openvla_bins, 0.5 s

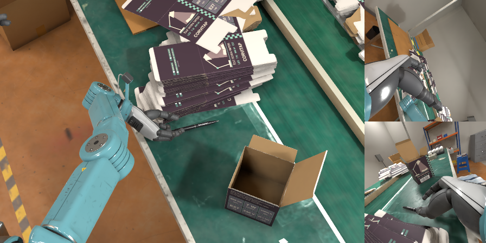R -14 8 1428, 83 -4 56, 35 81 -46, 15, tips 15 26 124, 15 68 125, 6 44 75. L -422 -195 1172, 98 2 -21, -17 69 -71, 96, tips 15 12 123, 21 -106 124, 4 -106 125. Camera 1289, 0 -50 -87

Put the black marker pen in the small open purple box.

128 140 147 126 129 129 38 128 128 128 128 128 128 128 128 128 128 128 128 128 128 128 255 128 128 128 128 128 128 128 128 128
